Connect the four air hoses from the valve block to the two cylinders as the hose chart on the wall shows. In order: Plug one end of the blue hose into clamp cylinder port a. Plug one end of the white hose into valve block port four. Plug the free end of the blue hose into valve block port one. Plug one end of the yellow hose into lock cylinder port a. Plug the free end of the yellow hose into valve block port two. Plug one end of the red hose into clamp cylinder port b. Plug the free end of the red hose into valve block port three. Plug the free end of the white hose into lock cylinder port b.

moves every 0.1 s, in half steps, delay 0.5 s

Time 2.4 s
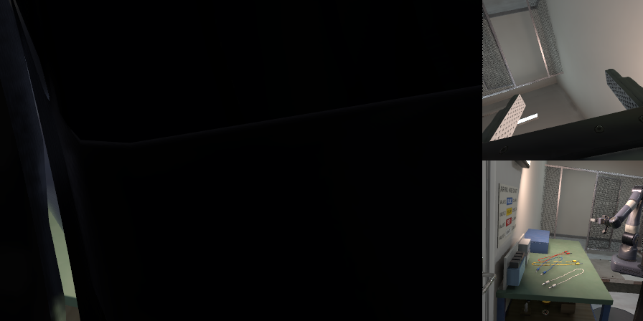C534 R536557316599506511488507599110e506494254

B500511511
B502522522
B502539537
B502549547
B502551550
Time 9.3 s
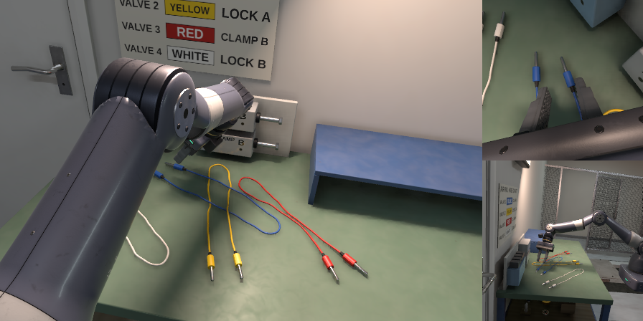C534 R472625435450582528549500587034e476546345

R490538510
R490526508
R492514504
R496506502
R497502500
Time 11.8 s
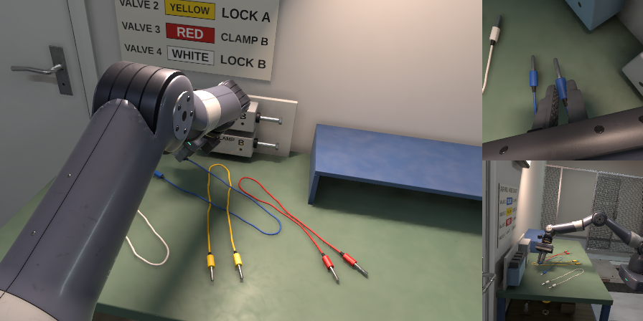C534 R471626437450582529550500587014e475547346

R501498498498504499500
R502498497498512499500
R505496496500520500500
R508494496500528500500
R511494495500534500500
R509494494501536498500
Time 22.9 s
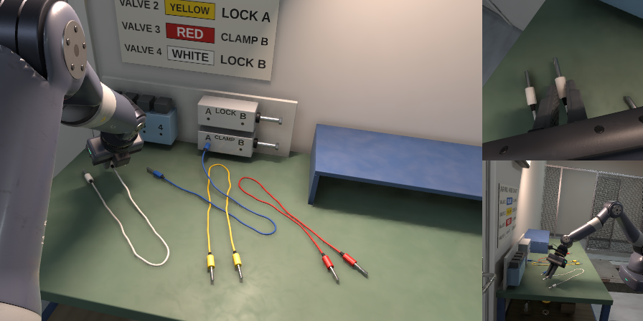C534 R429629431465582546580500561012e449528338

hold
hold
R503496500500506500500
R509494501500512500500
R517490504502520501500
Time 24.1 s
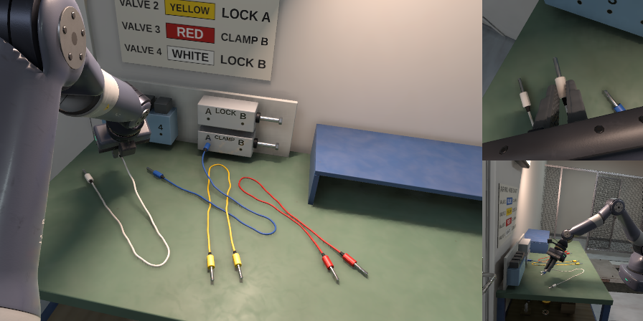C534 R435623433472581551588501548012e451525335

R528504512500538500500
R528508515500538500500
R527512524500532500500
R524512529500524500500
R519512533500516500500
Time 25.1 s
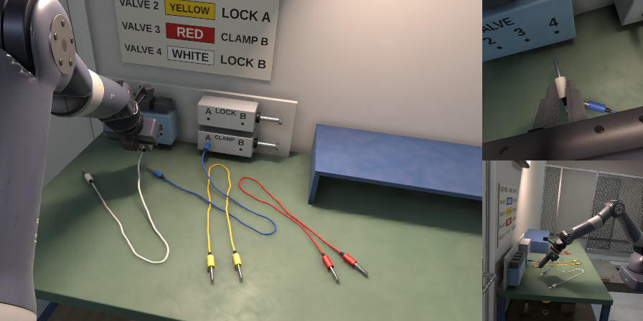C534 R450624441509582557599500484012e447529338

hold
R504498505501500498500
R508498513
R507500515
R505498513
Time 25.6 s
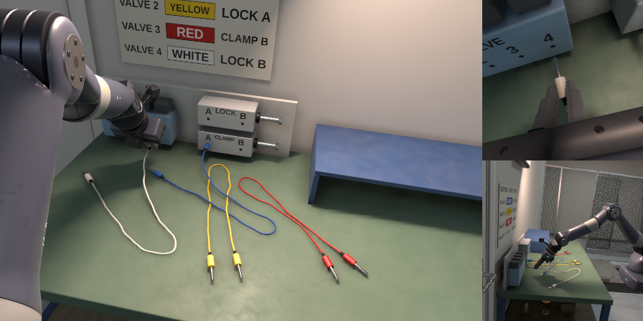C534 R451626447511581557598501480012e447533342

R504496512
R504498515
R506500519
R507498525
R506498526
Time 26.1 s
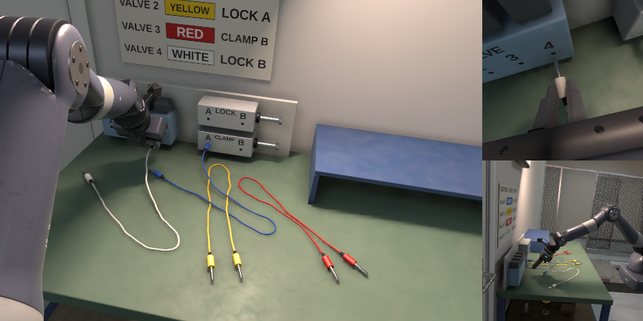C534 R452627450512581557598500480012e447535343

R508498527
R508498527
R506500526
hold
hold
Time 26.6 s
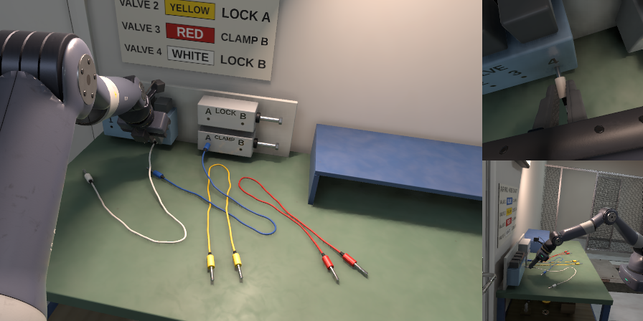C534 R453626455512581557598500480012e448540346

R503500507
R502500501
R502500497
R501500496
hold
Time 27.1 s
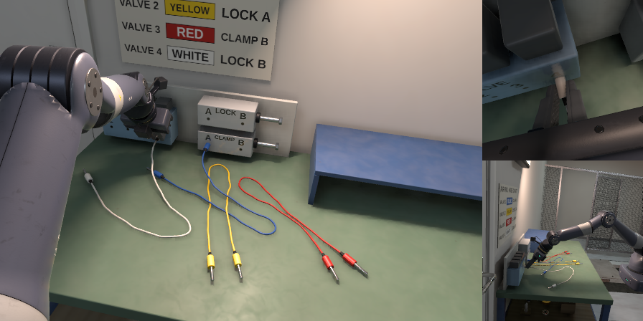C534 R454626458512582556598500480012e448545348

hold
R501498496500500500522
hold
hold
hold
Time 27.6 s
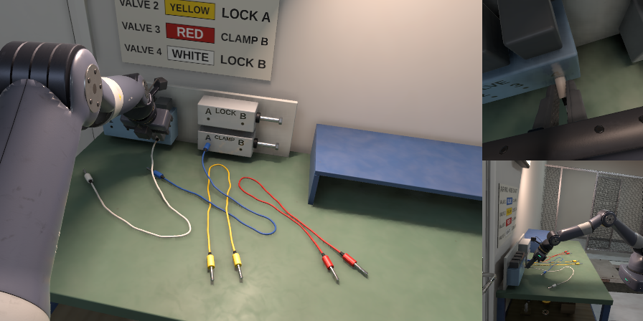C534 R454626458512581557598500480012e448543348

R501498498
hold
R500492493
R499482487
R498470474500494500500
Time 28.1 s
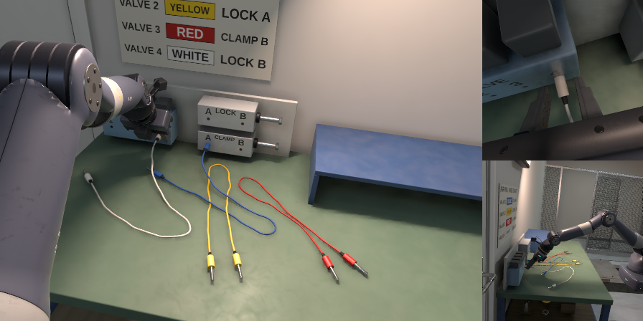C534 R454626458512581557598500480034e448543347

R500460458500486500500
R506460450501476498500
R509472452500468500500
R512488459500464500500
R512496465500464500500
R515500469498464499500
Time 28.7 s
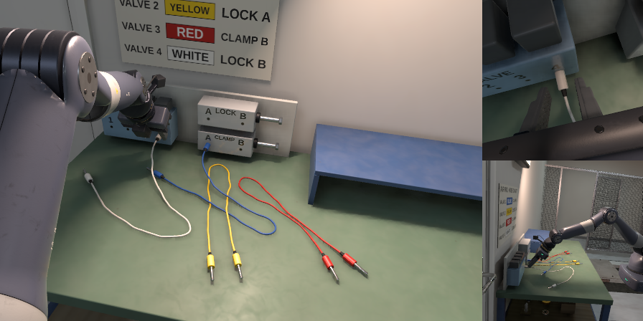C534 R454622454510581558599500483034e448539345

R515502469498462499500
R515504469500462500500
R515504469500462500500
R512502469501462498500
R512502469503462500500
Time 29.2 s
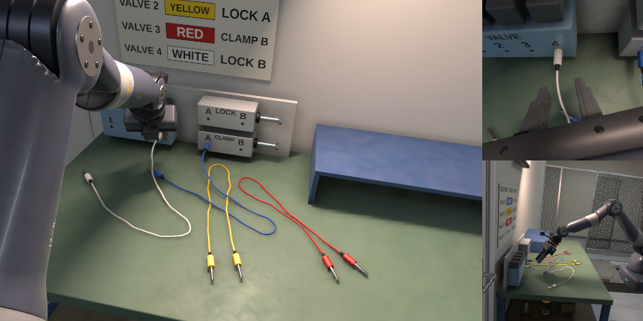C534 R456618443492581558599500513034e454527337

R513504470502464501500
R513506470500462500500
R511506471498462499500
R510508472500464500500
R505512479500470500500
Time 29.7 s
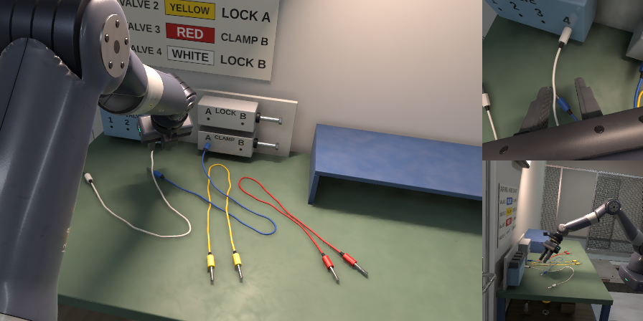C534 R459619435473581552589499547034e461526335

R500512486500478500500
R497512493500486500500
R497510498
R498504499
R498500499
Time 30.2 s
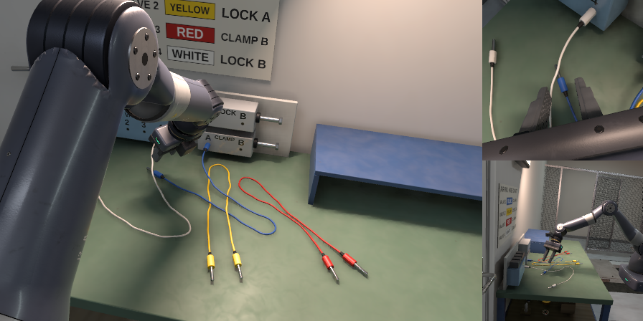C534 R462621428457581540568500574034e468528335

hold
hold
hold
hold
hold
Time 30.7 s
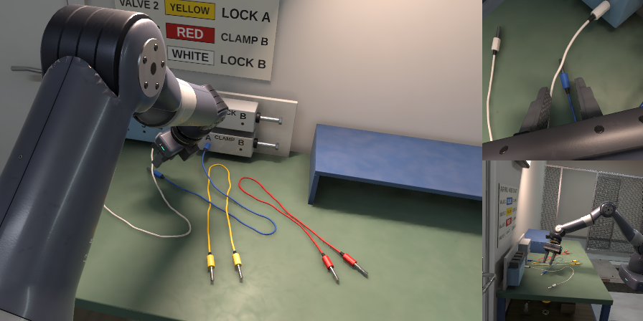C534 R461624427453581536561500579034e469531337

R500500497
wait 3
R497512500500500500485
R495526504
R493540507
R493546507500502500500
R491540506
R489526505
R490514503
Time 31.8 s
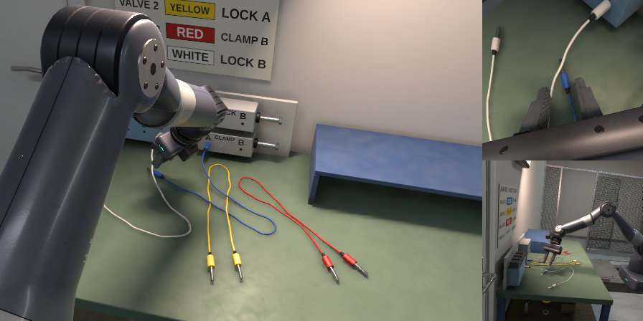C534 R461625427453581536561500579031e469532338

R495508504
hold
R500500500
R498498499500500500481
hold
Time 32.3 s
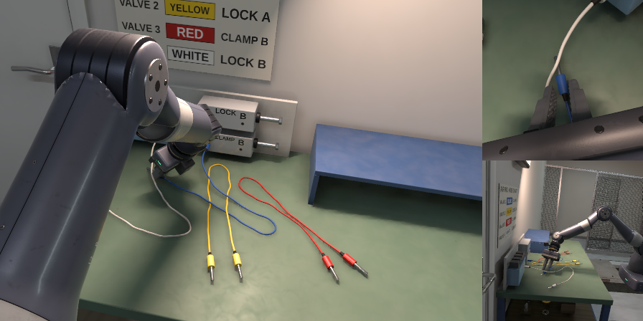C534 R458635430454581536562500579019e469538342

hold
hold
R502498497
R511496491
R523492482
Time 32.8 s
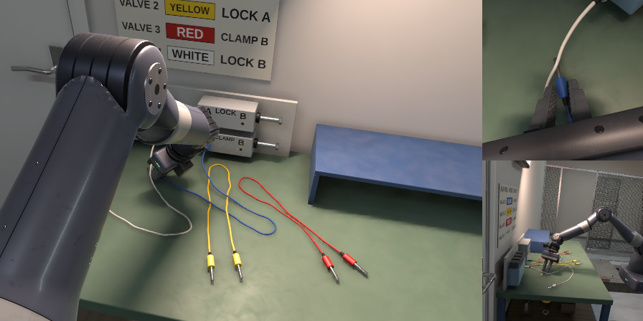C534 R457637430454581536562500579015e468539343

R531486473
R535480471
R524462480
R512448489
R505446493
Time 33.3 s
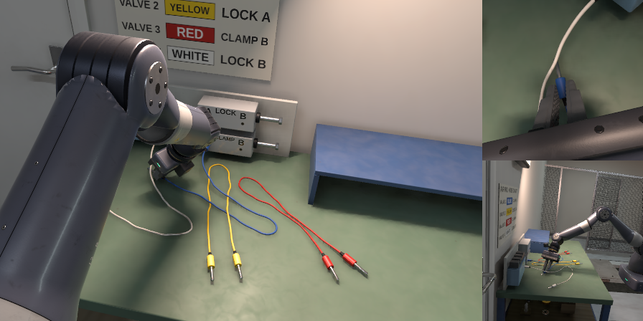C534 R459636429454581536562500579012e469539343

R502454497
R501470498
R500482500
R498492499
hold
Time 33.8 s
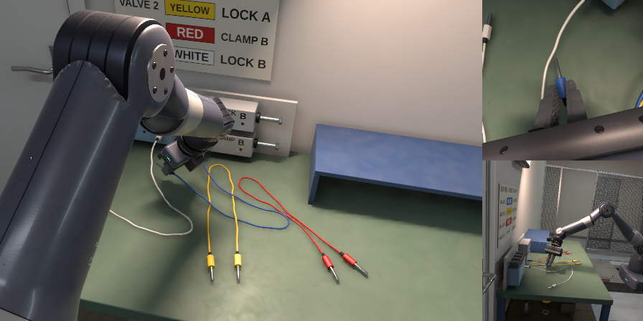C534 R465627425454581536562500579012e471532338

hold
hold
R493496500502504501500
R485494504502510501500
R469492510500520500500
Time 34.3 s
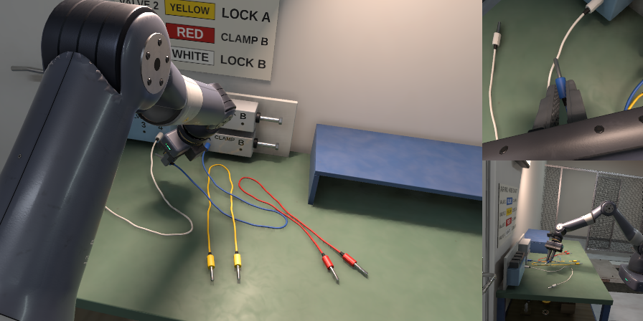C534 R465622425454581536562500579012e471529335

R457490516500528500500
R445488520500534500500
R442490523500536500500
R441490522500538500500
R441492522502538501500
R439492521502538501500
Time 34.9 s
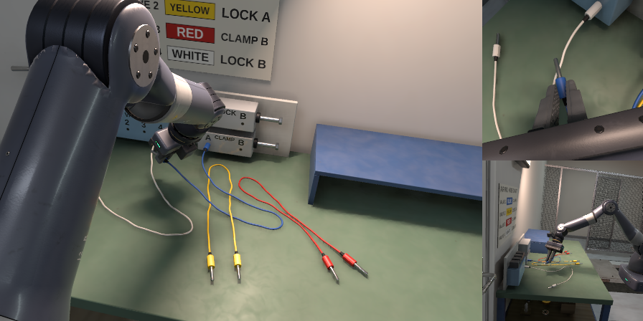C534 R460621427458581541570500571012e468527334

R438496522500538500500
R440498524500538500500
R441500522499538502500
R441504522500538503500
R440508524500540503500
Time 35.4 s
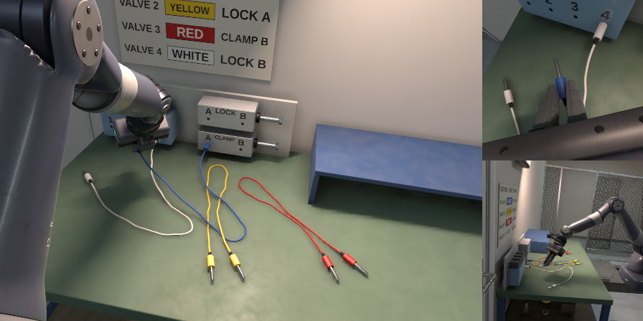C534 R444619433474581553590500543012e456523333

R444512527502538501500
R448512532502536501500
R463514532500528500500
R473514532500522500500
R484512533502514501500
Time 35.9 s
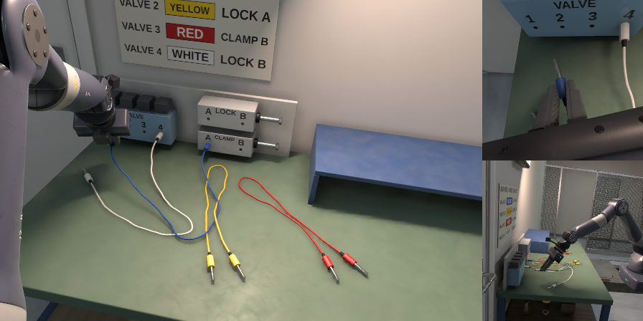C534 R428620440494581558600500510012e442525335

R495510531502508501500
R502506521500504500500
R502502511
R502498504
hold
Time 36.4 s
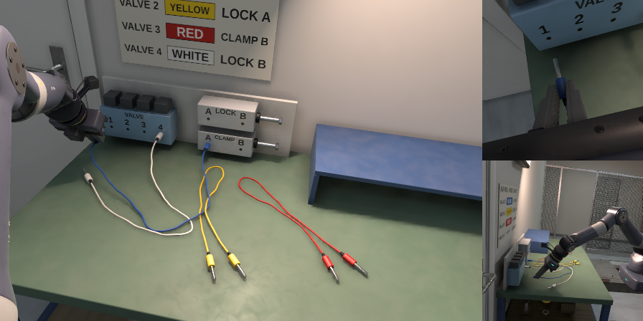C534 R417624449510581558599500483012e430537342

hold
R501498498
hold
R503500507502500501500
R505500513
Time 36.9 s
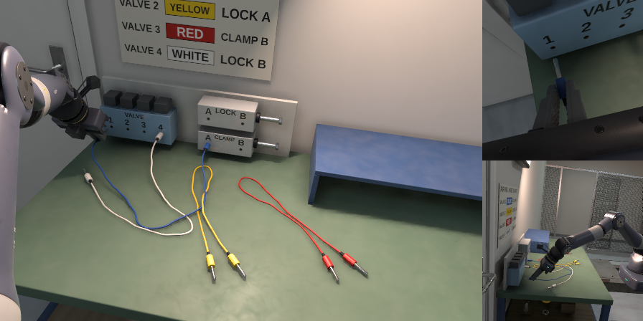C534 R417626454512581558598500480012e429544345

R506498516502502501500
R505496513
R505498513
R505498513
R506496519
R507498525
R509498526
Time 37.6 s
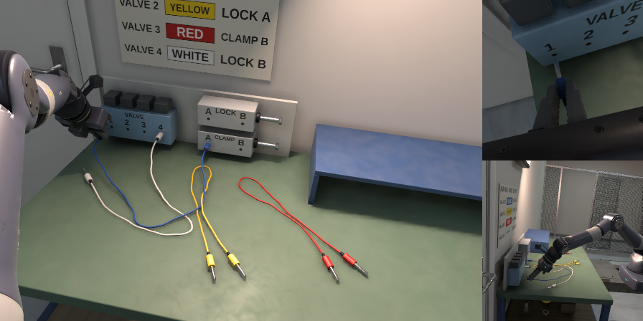C534 R417626457512580559598501479012e429546347

R508498527
R508498527503500500500
R509498529
R508498520
hold
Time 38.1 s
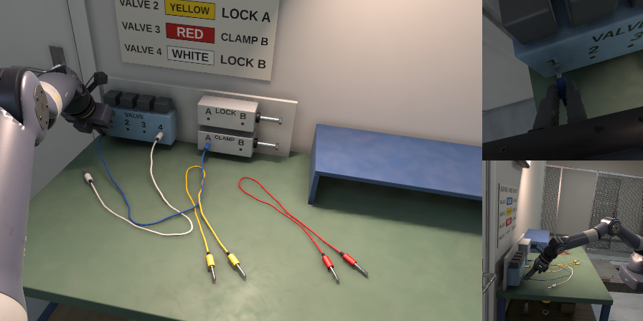C534 R418626462512581558598501479012e430552349

hold
R504498508
R503500502
R502500497
hold
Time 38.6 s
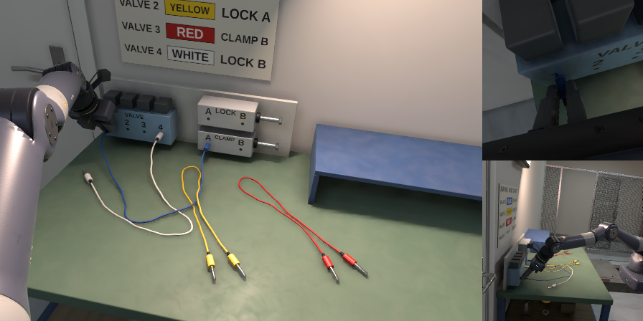C534 R419626466512581557598500480012e430560352

R502498497
hold
hold
R502498497500500500522
hold
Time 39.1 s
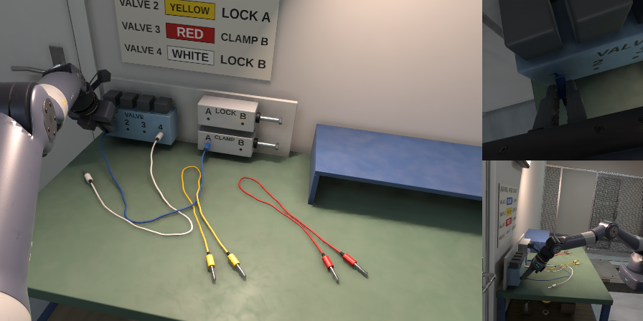C534 R419626466511580558598501480012e430558351

hold
hold
hold
hold
R502492494
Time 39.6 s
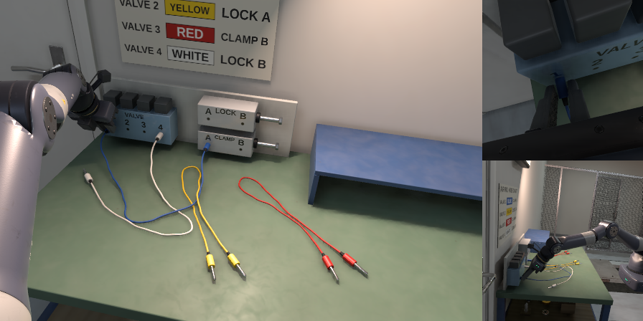C534 R419626465511581558598501480021e430557351

R500482486501502498500
R503470471501506498500
R509458452500514500500
R519460442500524500500
R526470442500532500500
R534486448497536500500
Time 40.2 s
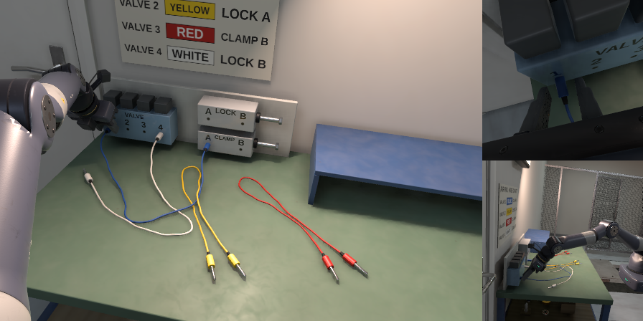C534 R419625465512580558598500480034e430556351

R539494452497538500500
R537500455500540500500
R535502456500538500500
R537502458499538502500
R540500457499538502500
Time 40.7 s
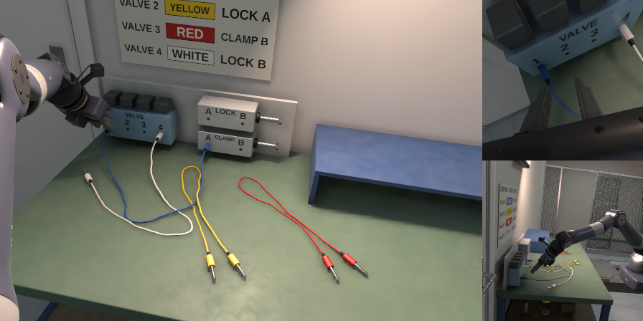C534 R423617452524580555592500461034e429541344

R538502456500538500500
R537502458500538500500
R537502458499538502500
R540500457499538502500
R537500458500538500500
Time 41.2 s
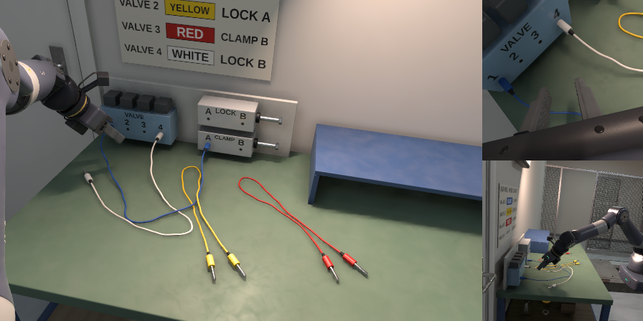C534 R433617441541581543572500431034e429536341

R537502458500538500500
R537504458497538500500
R540502457499538502500
R537502458500538500500
R538500456500538500500
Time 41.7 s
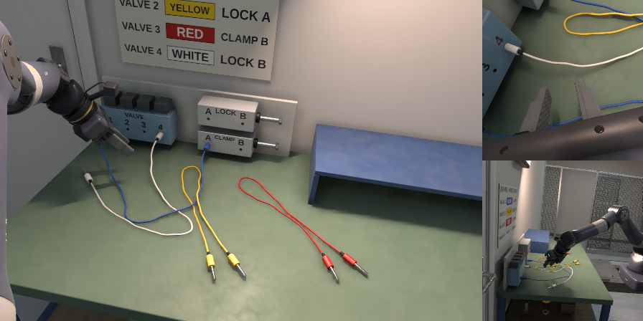C534 R443618430553581526543501410034e430535340

R538502456499538502500
R537502458499536502500
R537502458500536500500
R537502458500538500500
R537502458499538502500
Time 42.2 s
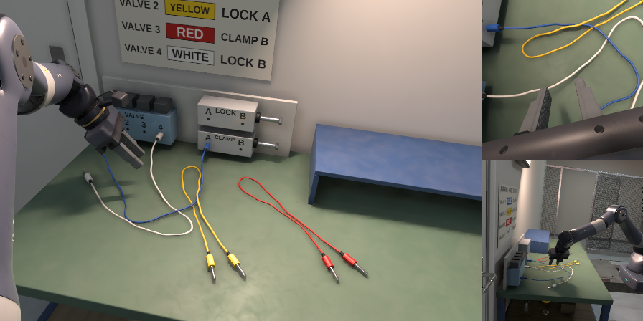C534 R452619419559581506509500400034e433535341

R539502459499538502500
R537502458500538500500
R538502456500538500500
R538502456500538500500
R537500458502536501500
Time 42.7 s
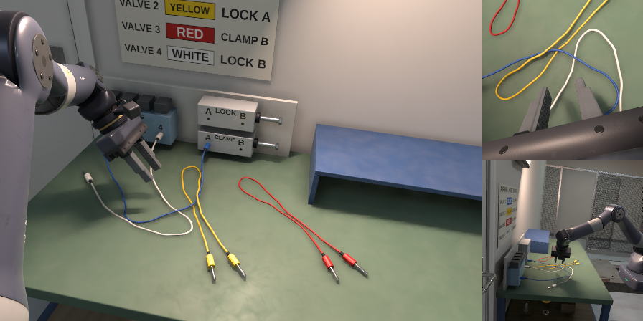C534 R462620408556581485474501403034e438534341

R537500458502536501500
R537500458500538500500
R537502458499538502500
R537504458499538502500
R537502458500538500500
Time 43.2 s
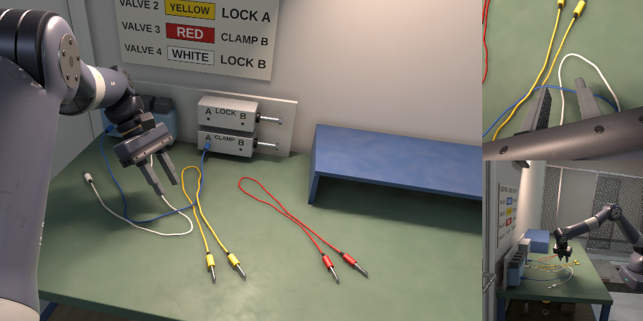C534 R472621396548581467442500419034e446533342

R537502458500538500500
R537504455502538501500
R538510453502536501500
R535516454500532500500
R528520456500526500500
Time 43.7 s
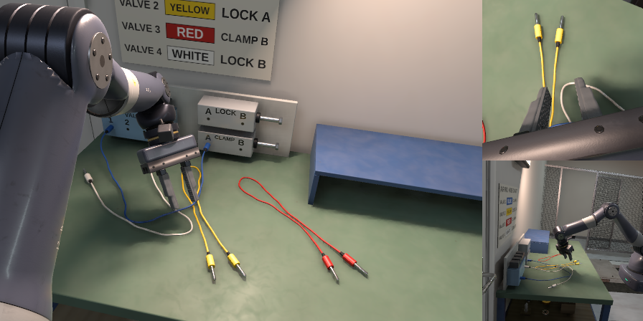C534 R481622385533582452417500444034e455532340

R523526460500520500500
R516526467500512500500
R510524475500506500500
R505514486
R501506491
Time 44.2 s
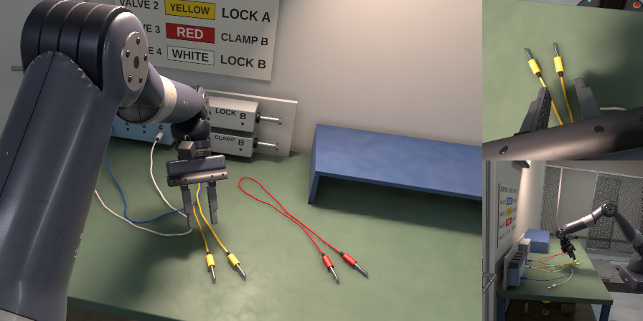C534 R491625373515582445404500474034e465530338

R501502496
hold
hold
hold
R499502494500498500493
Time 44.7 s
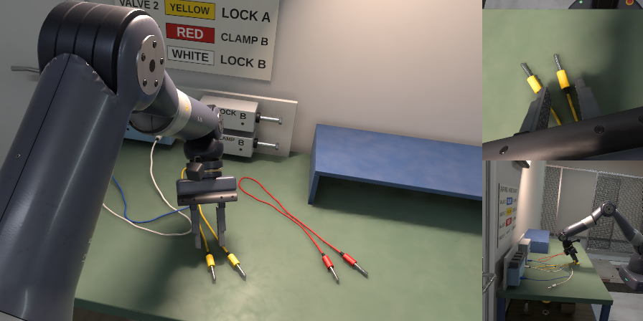C534 R494631367511582444402500482034e469530336

R499506492500494500500
R498510489500492500500
R500514486500492500500
R501516484
R502516487
R502512490
R502506494
